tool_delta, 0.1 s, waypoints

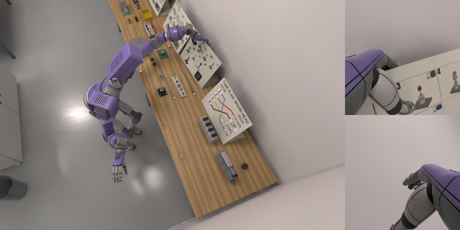R -282 1316 240, 19 48 -86, -14 -85 -51, 96, tips 15 -12 123, 21 106 124, 4 106 125, -13 107 122. L 297 1275 1255, 23 86 -45, -93 7 -35, 47, tips 15 -16 125, 21 -77 125, 4 -78 125, -12 -78 121. Base. Camera 1514, 2 89 45, 100 -2 0

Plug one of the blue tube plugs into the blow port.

R499500500501500499500t500500500i500500500m500500500r500500500 L500495498500500500499t500500500i500500501m500499500 B500500500
